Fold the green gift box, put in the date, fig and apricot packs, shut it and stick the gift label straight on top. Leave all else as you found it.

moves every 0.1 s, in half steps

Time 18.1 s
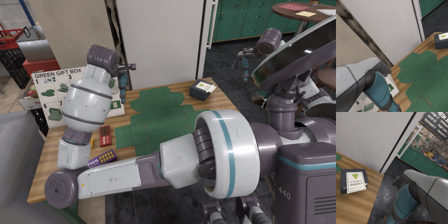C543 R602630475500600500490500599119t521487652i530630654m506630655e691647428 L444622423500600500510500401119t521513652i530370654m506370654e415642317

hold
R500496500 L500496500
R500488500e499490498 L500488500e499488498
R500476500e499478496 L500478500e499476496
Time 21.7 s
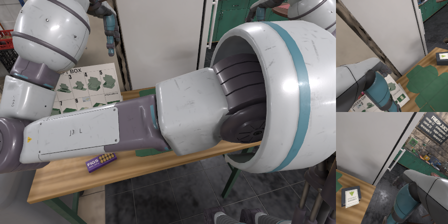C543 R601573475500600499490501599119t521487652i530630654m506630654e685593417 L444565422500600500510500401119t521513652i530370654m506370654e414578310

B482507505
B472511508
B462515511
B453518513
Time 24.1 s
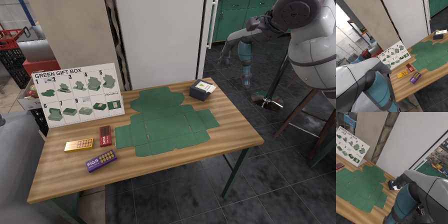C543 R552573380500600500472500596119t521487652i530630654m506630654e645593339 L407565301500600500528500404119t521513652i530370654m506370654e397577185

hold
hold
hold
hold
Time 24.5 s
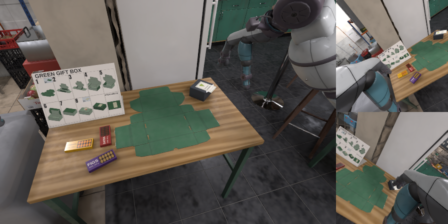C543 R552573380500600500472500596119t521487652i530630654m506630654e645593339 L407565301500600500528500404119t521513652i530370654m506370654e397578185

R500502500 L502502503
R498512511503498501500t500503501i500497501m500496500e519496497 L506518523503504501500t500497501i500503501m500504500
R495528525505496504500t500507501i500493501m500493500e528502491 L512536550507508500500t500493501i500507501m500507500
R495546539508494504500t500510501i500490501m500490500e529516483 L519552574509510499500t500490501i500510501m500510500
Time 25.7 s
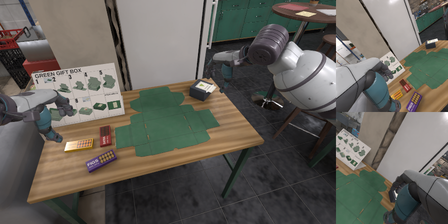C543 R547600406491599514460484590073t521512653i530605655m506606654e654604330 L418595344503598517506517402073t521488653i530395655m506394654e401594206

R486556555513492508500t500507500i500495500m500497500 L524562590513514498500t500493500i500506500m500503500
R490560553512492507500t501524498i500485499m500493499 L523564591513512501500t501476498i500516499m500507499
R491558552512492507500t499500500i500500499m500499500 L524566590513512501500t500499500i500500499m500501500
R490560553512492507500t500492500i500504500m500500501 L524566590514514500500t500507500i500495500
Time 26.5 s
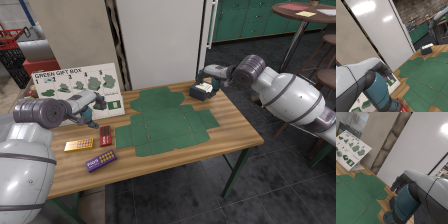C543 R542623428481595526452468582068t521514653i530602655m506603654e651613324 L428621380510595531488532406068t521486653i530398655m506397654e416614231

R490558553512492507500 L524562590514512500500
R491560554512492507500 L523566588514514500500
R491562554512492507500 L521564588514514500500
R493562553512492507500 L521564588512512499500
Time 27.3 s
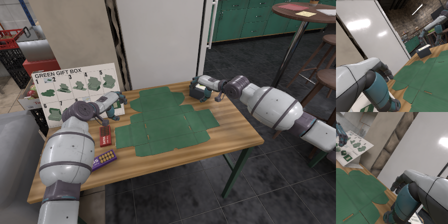C543 R537648450470588536446453570068t521513653i530602655m506603654e643616326 L437646416518588543471547416068t521486653i530398655m506397654e436620260

R490556550510492508500 L524558585512512499500
R493546543509492506500 L519554574512510499500
R496536534507494503500 L516546559510508500500
R498518518506498501500 L511528534506504501500
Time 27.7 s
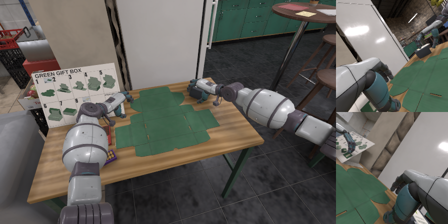C543 R536657458466585539444448564068t521513653i530602655m506603654e638611330 L441656431522585548465553422068t521486653i530398655m506397654e449617278

R499504506
hold
hold
hold
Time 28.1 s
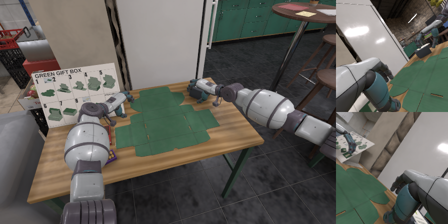C543 R536656458466585540444447564068t521513653i530602655m506603654e637611331 L441656431521585548465553422068t521486653i530398655m506397654e450616280

hold
R499502503 L499502503
R499502503
hold
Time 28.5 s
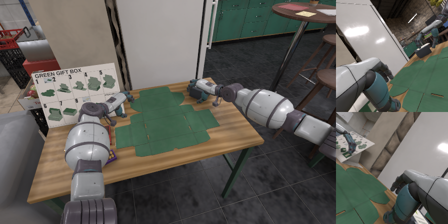C543 R536657459465585540444447564068t521513653i530602655m506603654e637611331 L441656431521585548465553422068t521486653i530398655m506397654e451616280

hold
hold
R501524502496500498500 L501526502497500502500
R502548503494500494500 L501550504492500503500
R501560502491500494500 L502564503491502504500
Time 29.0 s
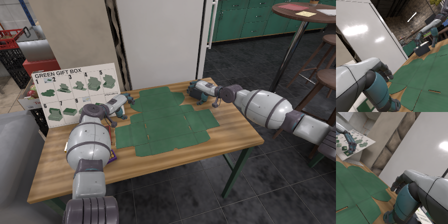C543 R536662459467586538443450565068t521513653i530602655m506603654e635611331 L441662431521586546465551421068t521486653i530398655m506397654e452615282

R500552500494502494500 L504556502492502503500
R493532490e492504498 L511534495495500503500
R490514478499500498500 L520514487
R503502476499500498500 L524504482497498502500
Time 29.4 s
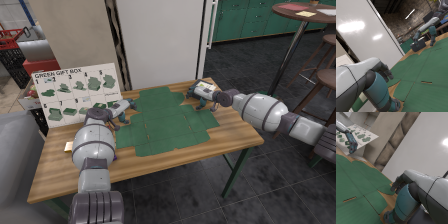C543 R535669457469588536442453567067t521515653i530602655m506603654e633611331 L443669431519588543464547420067t521485653i530398655m506397654e454615283

R514504474496498498500 L526504478
R528504467495498496500 L534504465494496502500t501503500
R537504451494496494500t501498500 L544506451492492503500
R543504435493496493500t501497500 L549506433492492503500
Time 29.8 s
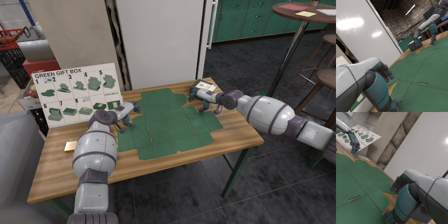C543 R540670450471590533440457567065t521516653i530602655m506603654e642614327 L449670424516591539465542416066t520484653i530398655m506397654e451623272

R543506425491494494500t501496500 L549506423492492503500
R537506419491494494500t501496500 L546506421491492501500t503504501
R532506418491494494500t500495500 L541506422489490502500t503505501
R528506416490496492500 L536506420489490502500
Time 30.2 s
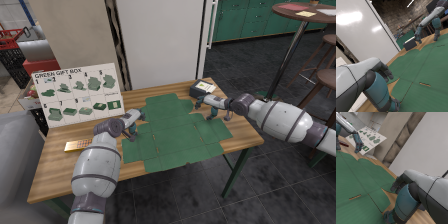C543 R548670434475593527436463567067t521515653i530602655m506603654e656616320 L458670408511593534470536412067t521485653i530398655m506397654e445632255

R527506414490496492500 L534508422489492502500
R524506421491494494500t501495501 L528508423490492500500t502505500
R521506431493494493500e548490478 L523508431491494501500
R514506449494496494500 L516506446493496500500e487510456
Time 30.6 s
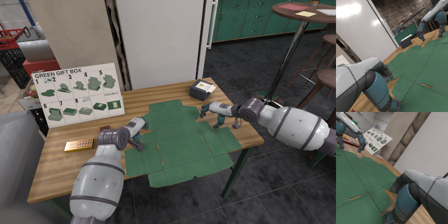C543 R554671417479595521432470567068t521513654i530602655m506603654e667616313 L463671393507595529475530408067t522486654i530398655m506397654e443637241

R509504467495498496500t501496500 L511504466494496499500e489502473
R510484493496496498500 L499488488496498501500e489494495
R512458511496492498500 L498466504496502501500t500504499
R521436517494484494500t500500499 L511440502489508502500t499500499
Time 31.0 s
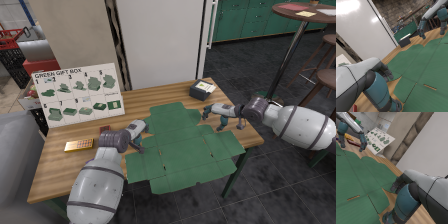C543 R556667414481596519429474566072t522510654i530602655m506603654e671613314 L464668389506596526476527407072t523490653i530398655m506397654e441636239

R531434510492476491500t499503500 L534430489486512505500t499497500
R542450505491468490500 L563446475485514506500t499497500
R550472502492466491500 L582472464486514505500
R552486506494464492500t500501500 L591496460488514503500
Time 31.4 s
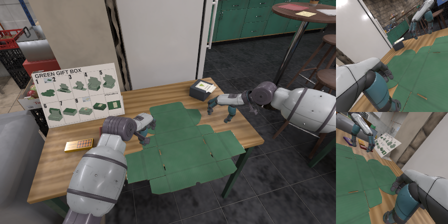C543 R564657415485598511416482551069t521513654i530602655m506603654e675601319 L475658384505599516467517407069t522487653i530398655m506397654e439632244

R553488507496464493500 L592510462489512502500
R553488510496464493500 L591516460492512503500
R552490509496464493500 L591516460492512503500
R549490508497464495500 L591516460492514503500
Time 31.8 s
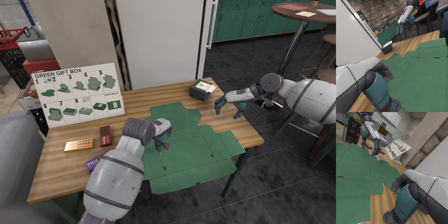C543 R575655417488599505405487529068t521513654i530602655m506603654e676597321 L494660376503599510458510410069t522487653i530398655m506397654e442635244

R545492506495468496500 L592516462491514501500
R528496505495480496500 L594518463492512503500
L592516464492512503500
L580516468492512503500
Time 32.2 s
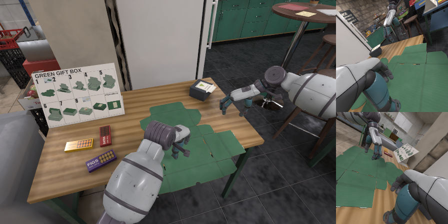C543 R581654417490599501402489514068t521513654i530602655m506603654e674596323 L513664368502600504450505413069t522487653i530398655m506397654e448639246

R500500500 L563510475494510502500
L535506484
L514502493
hold
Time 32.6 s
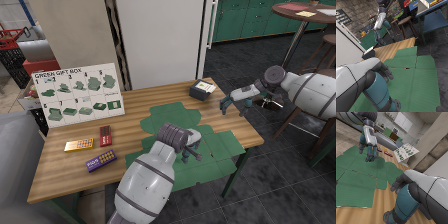C543 R581654417490599501402490514068t521513654i530602655m506603654e673596323 L521665364501600502447502416069t522487653i530398655m506397654e451640247

R500500500
hold
hold
R502500499
R502498499 L499498498
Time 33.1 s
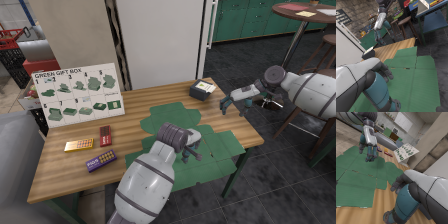C543 R581654417490599501402490515068t521513654i530602655m506603654e674596323 L521665364501600502446502416069t522487653i530398655m506397654e451640247

hold
hold
hold
Rt512487500i500510500m500509501
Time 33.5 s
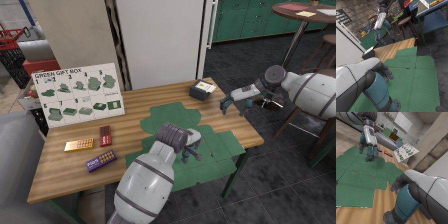C543 R581654417490599501402490515069t522513654i530602655m506603654e674596323 L521665364501600502446502416069t522487653i530398655m506397654e451640247

Rt514483501i500506501m500520501
Rt514477498i501520497m500520500
Rt513474493i503520496m501521498
Rt513474490i504520496m501521497
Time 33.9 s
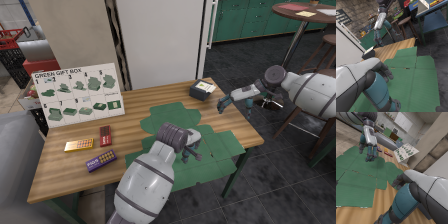C543 R581654417490599501402490515119t541482650i532626652m506630654e674596323 L521665364501600502446502416069t522487653i530398655m506397654e451640247

Rt512477489i503520494m500521495
Rt511482489i502519493m500520494
Rt513489491i502519491m500520492
Rt516494492i502518490m500520491
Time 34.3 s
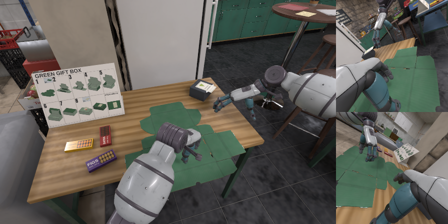C543 R581654417490599501402490515119t558464639i535650643m506657646e674596323 L521665364501600502446502416069t522487653i530398655m506397654e451640247

Rt516497493i501516490m500518490
Rt515497492i501513490m500513492
Rt515498492i501508492m500510494
R502504499500498500500t515500492i501507493m500507496 L500504500t500498500i500501500m500502500
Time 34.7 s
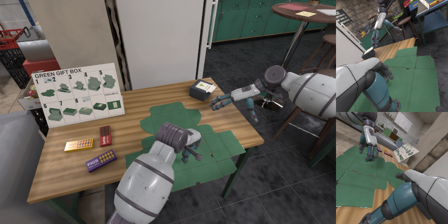C543 R581654417490599501402490514119t579462630i536663634m506675636e674596323 L521665364501600502446502416069t522487653i530398655m506397654e451640247

R511518502501492502500t514501493m500506497 L500518500t500495500i500505500m500505500
R522536504501486502500t514501492i501507493m500505497e489508502 L501536497m500505500
R532550505499480503500t512502493i501507493m500505497e483512504 L501542497t500495500i500504500m500504500
R538554506499476503500t514502490m500505496e476514507 L500540500t500491499i500505499m500503499
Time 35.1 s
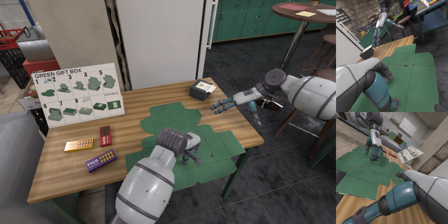C543 R586661418488599500401488503119t597465620i537669629m506683631e672597324 L521671363501600502447502416058t522481653i530403655m506403654e452641245

R539560505499474503500t514503490i500507493m500505496e468518510 L499534498t499500500i500501500m500501500
R536558507499476503500i500506493m500505496e463516513 L499526498503500501500t500498500i500503500m500502500
R525558505499480503500t510503493i501506493m500504497e461514514 L499516496509500503500t500503501i500498501m500500501
R515560504500484500500t510503492i501506493m500503498 L498518494518500505500i500498500
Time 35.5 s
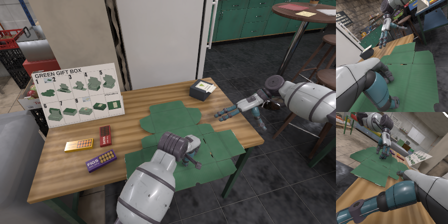C543 R593673419485599498402485487119t613470610i537674623m506689626e665601326 L522673363500600506446505416052t522478653i530406655m506405654e453642243

R502558506499490498500t511503490i501506493m500501499 L500518493522500507500t499503501i500497500
R496552508500494500500t512503486i500504494 L500518493523500506500t499504501
R493548507500496500500t512504485i500501498 L498520494523500506500m500499500
R491544504500496500500t511504486i500501498 L498520494522500507500
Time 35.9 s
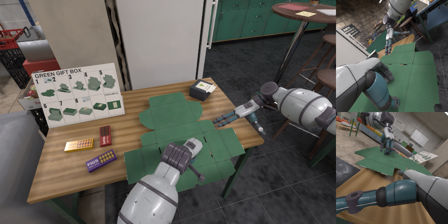C543 R592684419484599497403484482119t628475593i537677621m506689626e656605328 L522673362495597522446516417054t522479653i530404654m506405654e452645235

R474526498t508504490i501504495 L497520495515500504500t499504500m499498501
R458508492t507504490 Lt499505500i501499500m499498501
R454486490501500497500t508505487i500503496 Lm500498501
R460470491501500497500t508506488i500499500 L495518503t499506500m500498501
